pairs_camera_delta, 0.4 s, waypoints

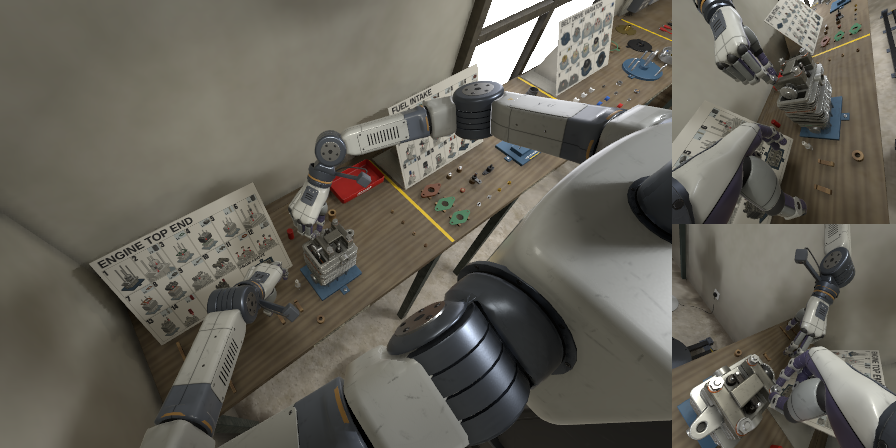R -56 16 851, 1 54 84, -55 71 -45, 1, tips 22 36 124, 21 60 124, 7 44 74, -10 40 66, -21 39 60. L -149 172 818, 0 54 84, -22 82 -53, 81, tips 15 2 124, 24 -95 125, 6 -95 125, -10 -40 66, -22 -39 59. Base. Camera 950, 0 -54 -84

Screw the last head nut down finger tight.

R: position x=+0 y=+0 z=-1 grip=-1 thumb thumb_x=+3 thumb_y=+25 thumb_z=-10 index index_x=+0 index_y=-11 index_z=-4 middle middle_x=+0 middle_y=+0 middle_z=+0 ring ring_x=+0 ring_y=+0 ring_z=-1 little little_x=+0 little_y=+0 little_z=+0 | L: position x=+0 y=+0 z=+0 grip=+1 thumb thumb_x=+0 thumb_y=+0 thumb_z=+0 middle middle_x=+0 middle_y=+0 middle_z=+0 ring ring_x=+0 ring_y=+0 ring_z=-1 little little_x=+1 little_y=+1 little_z=+0 | base forward=+0 left=+0 turn_left=+0.0
